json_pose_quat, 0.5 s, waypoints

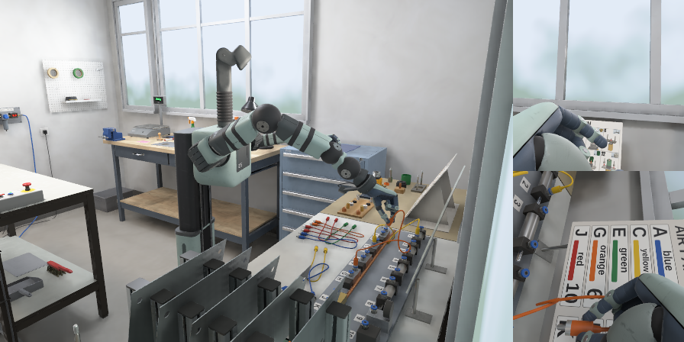R 703 -214 214, 34 -33 -88, 81 58 9, 2, tips 11 29 105, 17 49 106, 5 38 53, -8 36 47. L 447 381 320, 55 -72 -42, -82 -36 -45, 16, tips 13 -19 105, 13 -60 106, 5 -36 62, -8 -34 56. Base. Camera 671 -1313 632, -33 91 -25, 94 34 -1
{"right": {"position": [0.703, -0.214, 0.214], "rotation": [0.233, 0.451, 0.859, -0.071], "gripper": 0.002, "thumb": [0.011, 0.029, 0.105], "index": [0.017, 0.049, 0.106], "middle": [0.005, 0.038, 0.053], "ring": [-0.008, 0.036, 0.047]}, "left": {"position": [0.447, 0.381, 0.320], "rotation": [0.106, 0.633, -0.555, 0.529], "gripper": 0.016, "thumb": [0.013, -0.019, 0.105], "index": [0.013, -0.060, 0.106], "middle": [0.005, -0.036, 0.062], "ring": [-0.008, -0.034, 0.056]}, "base": [0.000, 0.000, 0.000]}

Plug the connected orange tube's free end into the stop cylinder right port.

{"right": {"position": [0.741, -0.226, 0.145], "rotation": [0.355, 0.381, 0.840, -0.152], "gripper": 0.000, "thumb": [0.014, 0.047, 0.098], "index": [0.017, 0.029, 0.098], "ring": [-0.008, 0.037, 0.046]}, "left": {"index": [0.013, -0.059, 0.106], "middle": [0.005, -0.036, 0.061], "ring": [-0.008, -0.034, 0.055]}}
